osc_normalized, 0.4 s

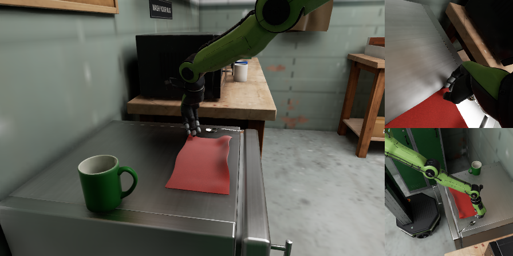R 542 -487 24, -20 22 -95, 42 -86 -29, 12, tips 15 35 125, 21 62 126, 4 61 125, -13 60 122. Camera 389 282 354, 18 -91 -37, -98 -19 -2

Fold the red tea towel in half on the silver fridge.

[0.015, -0.039, 0.045, -0.013, -0.010, 0.007, 0.62, 0.001, 0.009, 0.003, 0.001, -0.015, -0.005, 0.000, 0.000, 0.000, 0.001, 0.020, -0.005]
